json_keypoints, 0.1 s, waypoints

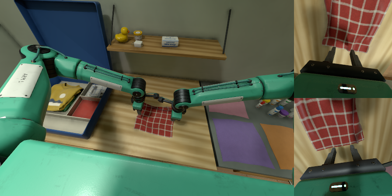R 472 -96 72, 17 0 -98, 98 -5 17, 48. L 486 106 72, 6 0 -100, -100 7 -6, 48. Base. Head 9 52. Camera 130 11 648, 61 9 -79, 15 -99 0
{"right": {"points": [451.5, -95.6, 190.0, 439.0, -93.9, 65.9, 505.7, -97.2, 77.7]}, "left": {"points": [478.2, 106.2, 192.1, 451.8, 108.3, 70.1, 519.9, 103.7, 74.5]}, "base": [0.0, 0.0, 0.000], "head": [0.152, 0.899]}

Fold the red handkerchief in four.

{"right": {"points": [465.2, -98.6, 167.3, 436.8, -96.0, 45.9, 504.5, -99.2, 48.9]}, "left": {"points": [476.5, 115.1, 165.9, 444.9, 115.6, 45.2, 513.2, 112.7, 46.7]}, "head": [0.149, 0.899]}
